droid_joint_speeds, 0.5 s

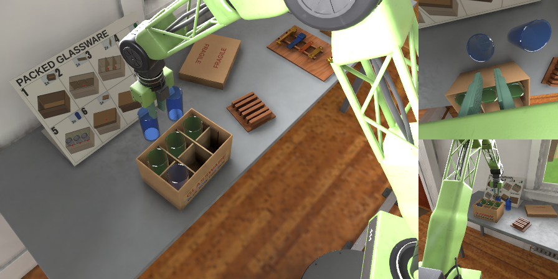R joints 9 35 99 0 45 8, 847 -124 149, 0 0 -100, -29 -96 0, 24. Torso joints 555. Base. Camera 491 384 907, 20 -52 -83, -93 -38 1

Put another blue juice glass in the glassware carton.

[0.06, 0.09, -0.19, 0.00, 0.09, -0.06, 0.77, 0.000, 0.000, 0.000, 0.000]
